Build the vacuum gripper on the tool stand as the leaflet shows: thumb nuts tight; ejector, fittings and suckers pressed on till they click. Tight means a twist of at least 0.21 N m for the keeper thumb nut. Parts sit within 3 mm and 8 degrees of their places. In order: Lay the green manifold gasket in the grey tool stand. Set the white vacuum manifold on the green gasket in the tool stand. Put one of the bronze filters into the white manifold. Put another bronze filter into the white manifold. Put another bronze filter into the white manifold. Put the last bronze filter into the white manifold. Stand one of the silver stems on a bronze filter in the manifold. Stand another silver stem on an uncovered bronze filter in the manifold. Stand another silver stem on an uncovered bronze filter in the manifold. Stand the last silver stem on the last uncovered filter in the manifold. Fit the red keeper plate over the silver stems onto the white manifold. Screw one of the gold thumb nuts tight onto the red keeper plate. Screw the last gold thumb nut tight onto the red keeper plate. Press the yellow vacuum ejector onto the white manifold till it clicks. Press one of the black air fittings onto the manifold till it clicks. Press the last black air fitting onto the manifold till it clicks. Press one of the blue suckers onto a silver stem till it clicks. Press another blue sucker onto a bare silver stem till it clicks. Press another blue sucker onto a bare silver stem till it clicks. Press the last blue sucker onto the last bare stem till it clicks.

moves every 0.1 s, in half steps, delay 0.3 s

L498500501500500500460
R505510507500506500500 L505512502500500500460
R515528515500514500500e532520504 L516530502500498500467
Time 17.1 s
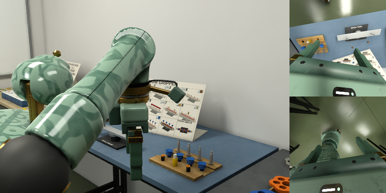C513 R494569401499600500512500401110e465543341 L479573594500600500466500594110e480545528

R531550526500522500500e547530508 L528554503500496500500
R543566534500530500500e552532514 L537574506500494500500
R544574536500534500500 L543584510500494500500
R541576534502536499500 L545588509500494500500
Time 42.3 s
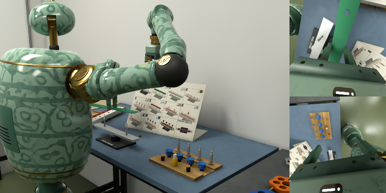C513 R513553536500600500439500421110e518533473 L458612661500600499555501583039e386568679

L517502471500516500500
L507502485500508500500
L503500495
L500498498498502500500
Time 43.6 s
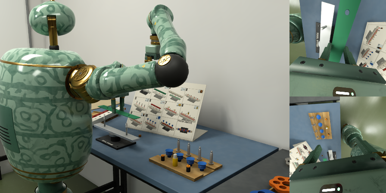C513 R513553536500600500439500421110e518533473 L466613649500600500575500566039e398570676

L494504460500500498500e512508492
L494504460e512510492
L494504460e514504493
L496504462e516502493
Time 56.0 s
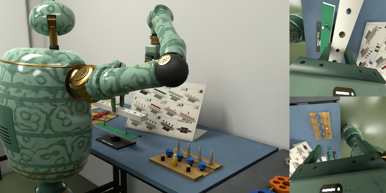C513 R513553536500600500439500421110e518533473 L466611648500600500574500567040e399567676

L494500460
L494500460
L494498460
L496500462
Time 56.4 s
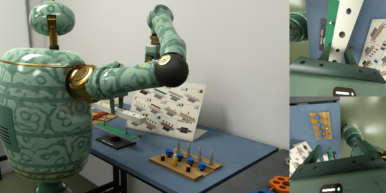C513 R513553536500600500439500421110e518533473 L465611641501600500574500567040e401567675

L496504472
L497510487
L497512495
L498510498
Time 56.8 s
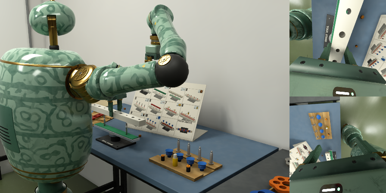C513 R513553536500600500439500421110e518533473 L464612632501600500574500567040e404567674

L500506500
hold
L498498500
hold
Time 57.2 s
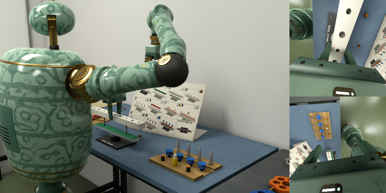C513 R513553536500600500439500421110e518533473 L463615630501600499574500567040e404569673

hold
hold
L500506498
L500516498e497522495
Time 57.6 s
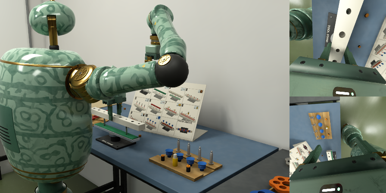C513 R513553536500600500439500421110e518533473 L463616630501600500574500567040e404570673

L498516500
L498510500
L500504500
L500500500
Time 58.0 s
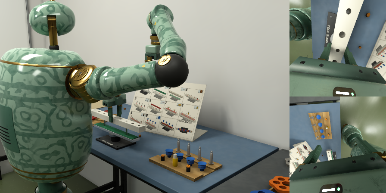C513 R513553536500600500439500421110e518533473 L463619630501600499574500567040e404572673

hold
hold
L498510500
L498524500
L498528500
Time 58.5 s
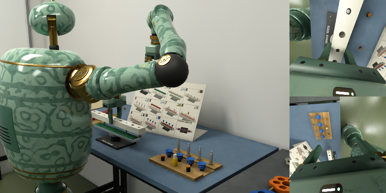C513 R513553536500600500439500421110e518533473 L463620630501600499574500567040e403574672

L498524500
L498518500
L500510500
L500502500
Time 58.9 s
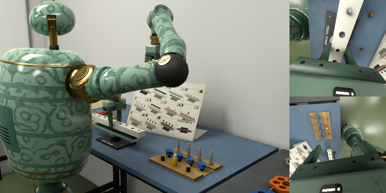C513 R513553536500600500439500421110e518533473 L463625630501600499574500567040e402578671

hold
L498498500
hold
hold
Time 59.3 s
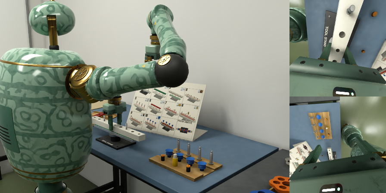C513 R513553536500600500439500421110e518533473 L463628630501600500574500567040e402580671

L500502500500500500516
hold
hold
hold
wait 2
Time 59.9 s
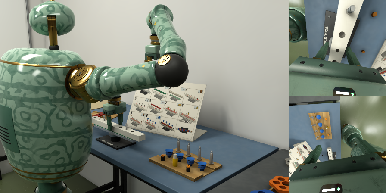C513 R513553536500600500439500421110e518533473 L463629630501600500574499567056e402580671

E493501
E471504
E440509
E407513
E381517
E365519
